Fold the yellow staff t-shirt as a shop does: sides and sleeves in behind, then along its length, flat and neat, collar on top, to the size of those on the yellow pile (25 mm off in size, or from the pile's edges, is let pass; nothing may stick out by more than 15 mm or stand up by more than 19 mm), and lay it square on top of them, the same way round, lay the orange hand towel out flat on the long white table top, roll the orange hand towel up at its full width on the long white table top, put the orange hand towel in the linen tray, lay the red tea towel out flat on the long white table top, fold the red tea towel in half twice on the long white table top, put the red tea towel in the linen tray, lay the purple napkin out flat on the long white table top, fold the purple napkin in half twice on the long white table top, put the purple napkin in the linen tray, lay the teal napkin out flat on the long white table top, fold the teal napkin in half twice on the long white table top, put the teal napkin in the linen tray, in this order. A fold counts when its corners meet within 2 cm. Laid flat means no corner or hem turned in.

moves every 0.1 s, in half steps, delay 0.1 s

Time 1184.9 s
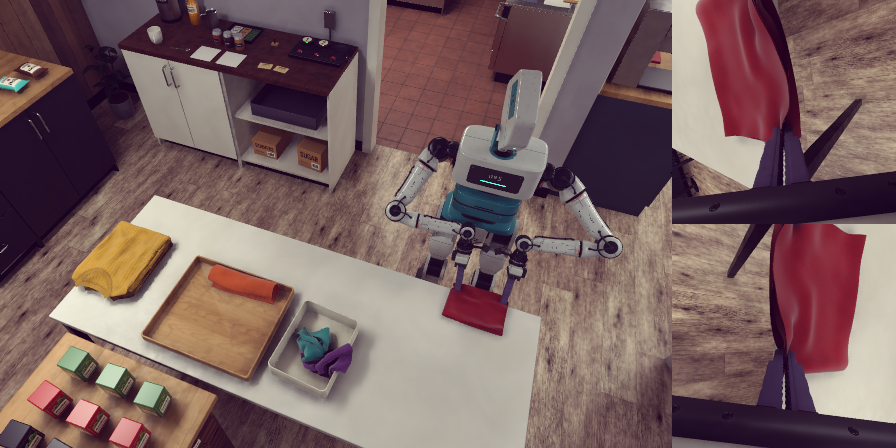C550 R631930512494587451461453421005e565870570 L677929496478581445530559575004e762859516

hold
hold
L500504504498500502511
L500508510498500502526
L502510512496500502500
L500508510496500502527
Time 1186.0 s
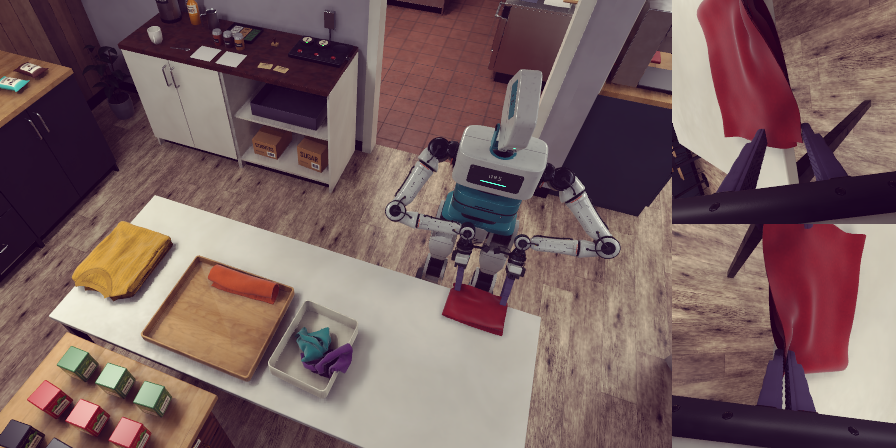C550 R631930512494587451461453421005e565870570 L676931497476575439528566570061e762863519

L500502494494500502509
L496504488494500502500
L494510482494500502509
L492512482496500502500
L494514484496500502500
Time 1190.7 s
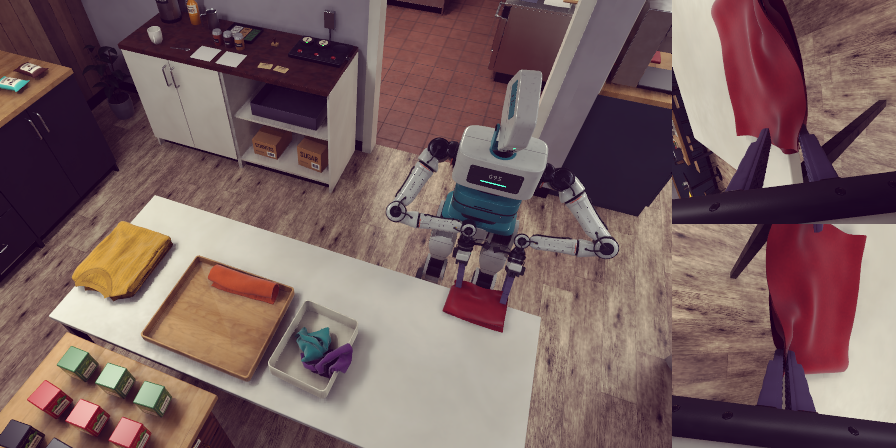C550 R633930516494587451461453421005e565871571 L676930497474570434527571565039e763864520

hold
hold
L502500508494504502506
L506500516488508504511
L508500520486508506500
L506498520486508508516
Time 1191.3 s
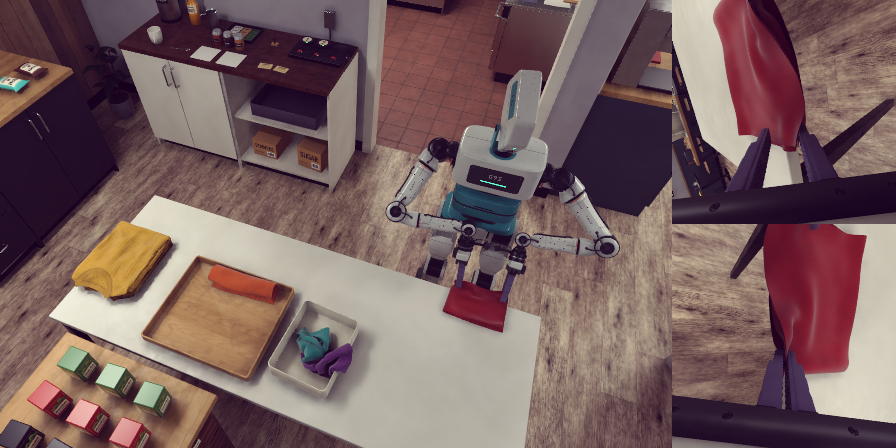C550 R633930516494587451461453421005e565871571 L677930500469565431527576559051e765865523

L506498518486510506500
L506500520486510506503
L504504516482512510500
L502506510480516514503
L502510508478518514500e516492512
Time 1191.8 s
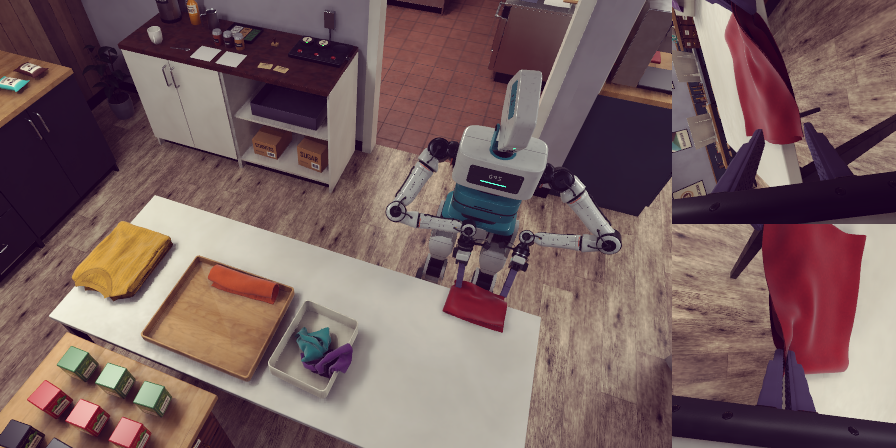C550 R633930516494587451461453421005e565871571 L678931504455550426525587543061e771865528

L502510508478518512500
L502508510478520514500
L504508512480518514500
L502506508488510508500
L498502502496504502505
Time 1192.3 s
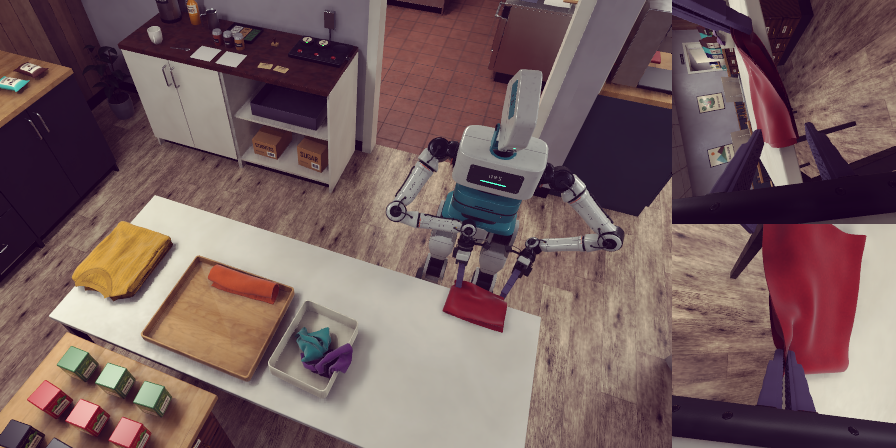C550 R633930516494587451461453421005e565871571 L679933506439531427520595523061e773865531

L498500500
hold
L500500500500500500497
hold
hold
L496506494500500500503
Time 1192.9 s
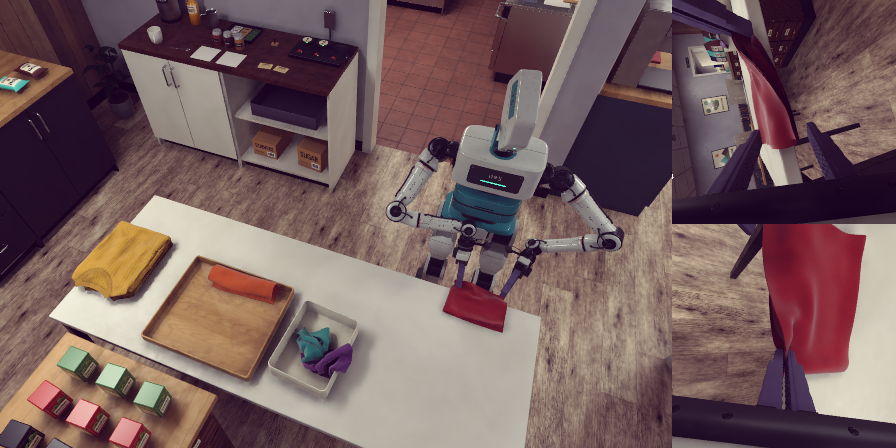C550 R633930516494587451461453421005e565871571 L679933506439530427520595523065e773865531

L490512488500500500508
L486510482
L486504476500500500510
L486500472
L486502472
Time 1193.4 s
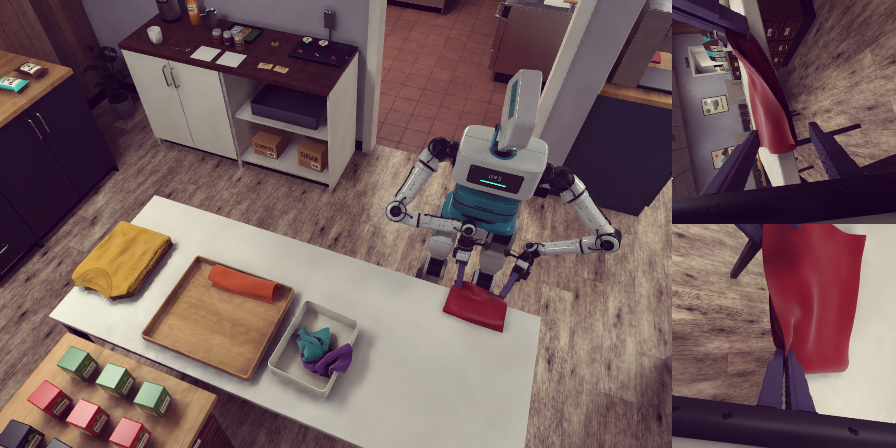C550 R633930516494587451461453421005e565871571 L676935502439530427520595523074e770867529

L486502474
L488500476500500500495
L494496486
L498494498500500500488
L502492502
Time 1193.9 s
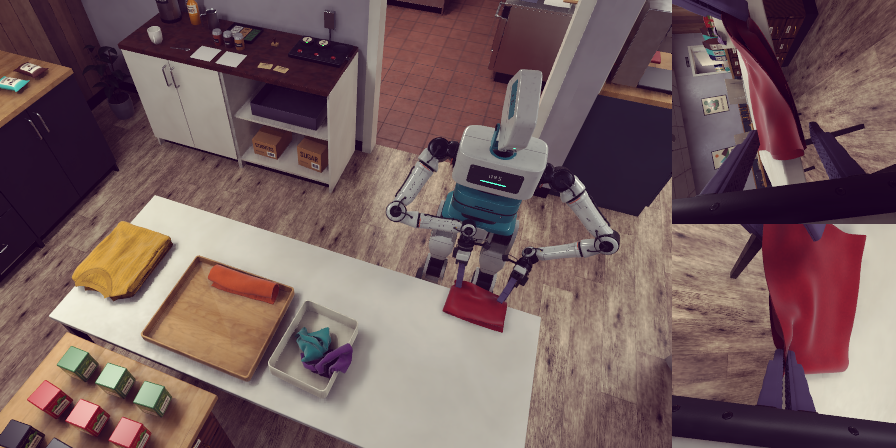C550 R633930516494587451461453421005e565871571 L673935496439530427519595523074e769866528

L502490504500500498487
L504490506
L506490510500500500491
L508490514
L508488512500500500492
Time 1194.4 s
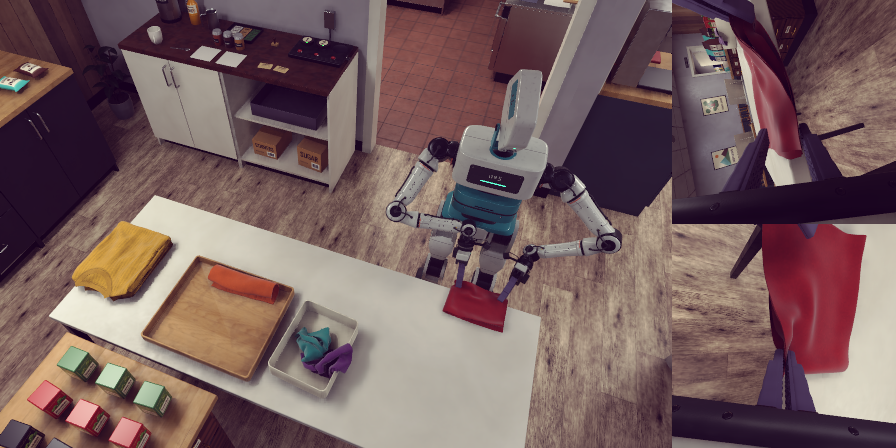C550 R633930516494587451461453421005e565871571 L674932498439531427520595523044e771865528

L506490508
L502494506500500500492
L500494506
L502494504e500496494
L502496502
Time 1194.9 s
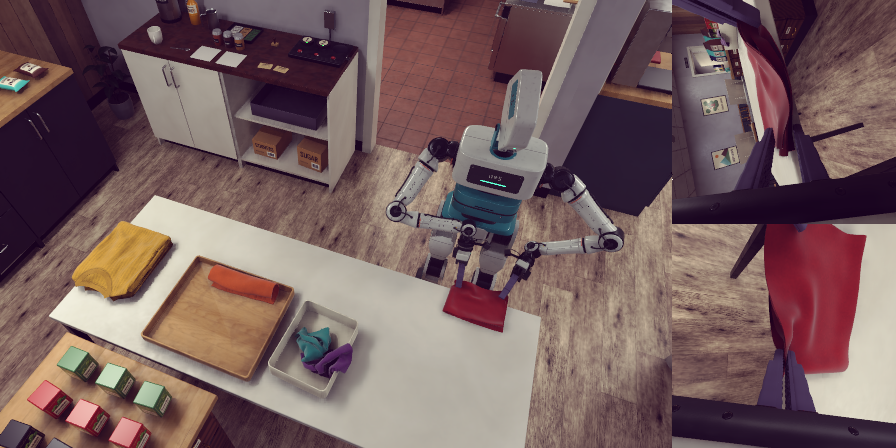C550 R633930516494587451461453421005e565871571 L675930500439531427520595523028e772864528

hold
hold
hold
L500498502500500500496
L502496504500500500492
L504496504
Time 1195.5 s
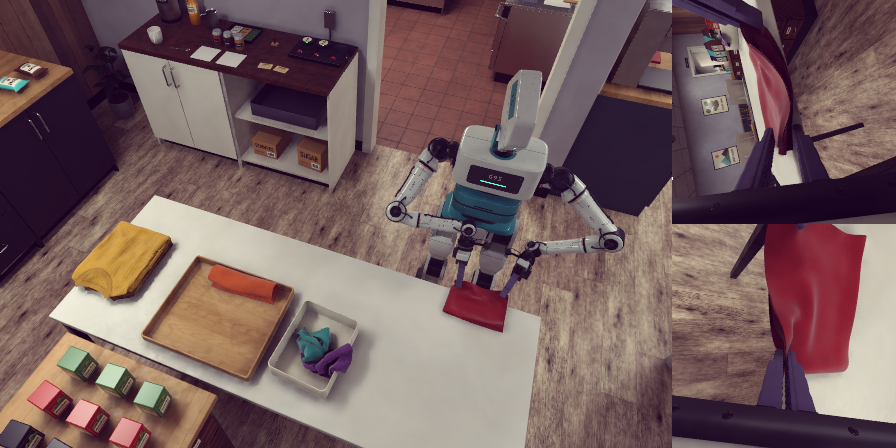C550 R633930516494587451461453421005e565871571 L676929501439531427520595523025e772863528

L504496502
L502496502500500500497
hold
L500500500
L500502500500500500495
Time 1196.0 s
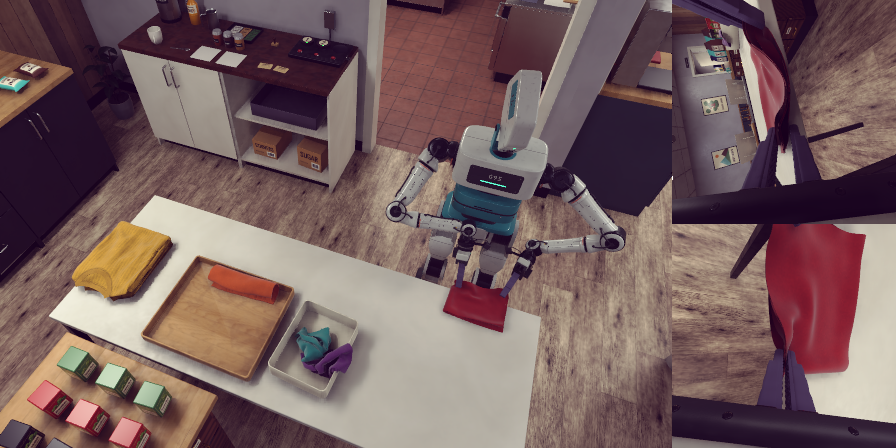C550 R633930516494587451461453421005e565871571 L676928501439531427520595523018e773863528

L500500500
hold
L502498500500500500492
hold
L500498500
